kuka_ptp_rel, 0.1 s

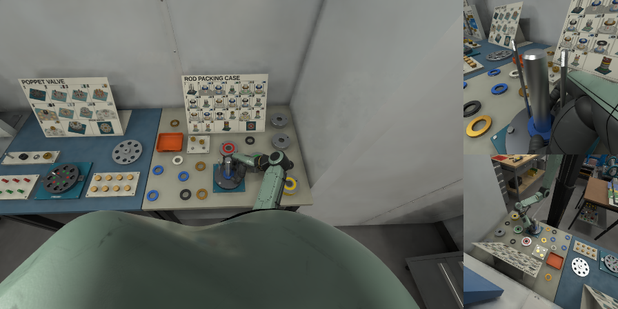R joints -14 10 82 53 -92 -36, 420 289 43, -58 28 -77, 42 91 2, 28, tips 21 24 129, 22 88 131, 8 54 76, -14 52 67. Torso joints 764. Base. Head 34 58. Camera 87 39 880, 44 30 -85, 56 -83 0

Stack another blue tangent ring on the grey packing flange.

GRIP(12.6)
SET_thumb({thumb_x 0.0, thumb_y -7.0, thumb_z 2.0})
SET_index({index_x -1.0, index_y 7.0, index_z 3.0})
